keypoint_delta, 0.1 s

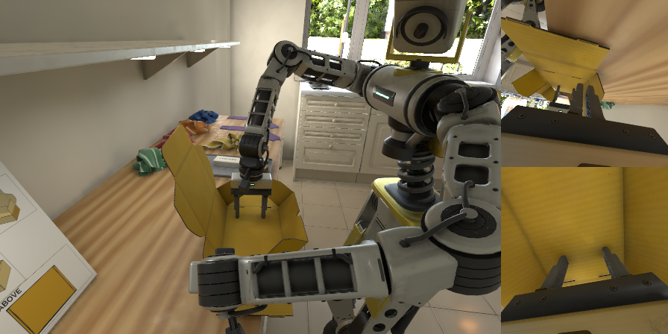R 11 472 743, 0 100 0, -100 0 -2, 64. L -37 426 452, -3 65 76, -100 0 -4, 7. Base. Camera 487, 1 40 92, 100 -2 0

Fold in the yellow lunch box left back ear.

R500507501506499500497500500 L472504495494500499503500500 B500500500
